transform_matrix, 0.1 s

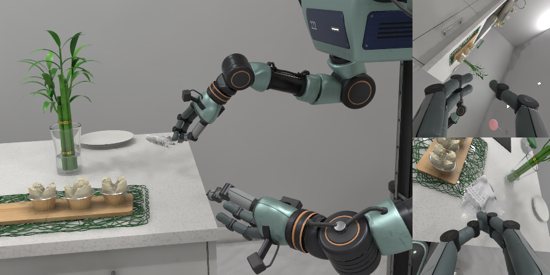R 401 -330 1047, 62 -28 -74, 19 -85 49, 0, tips 0 1 143, 12 0 146, -12 4 148. L 372 238 1077, 63 -78 0, 47 38 80, 28, tips 0 23 146, 12 -23 146, -12 -22 147. Camera 485 1097 1415, -10 -96 -25, -99 12 -4
right matrix: 0.763 0.192 0.617 0.401 0.442 -0.852 -0.282 -0.330 0.471 0.488 -0.735 1.047; gripper: 0.000; thumb: 0.000 0.001 0.143; index: 0.012 0.000 0.146; middle: -0.012 0.004 0.148
left matrix: 0.621 0.466 0.630 0.372 0.502 0.380 -0.777 0.238 -0.602 0.799 0.002 1.077; gripper: 0.028; thumb: 0.000 0.023 0.146; index: 0.012 -0.023 0.146; middle: -0.012 -0.022 0.147

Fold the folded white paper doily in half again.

right matrix: 0.750 0.253 0.611 0.401 0.546 -0.758 -0.357 -0.356 0.373 0.601 -0.707 1.040; thumb: 0.000 0.017 0.133; index: 0.012 -0.013 0.139; middle: -0.012 -0.014 0.138
left matrix: 0.620 0.468 0.630 0.372 0.504 0.379 -0.776 0.238 -0.602 0.799 -0.001 1.076; index: 0.012 -0.022 0.146; middle: -0.012 -0.023 0.147
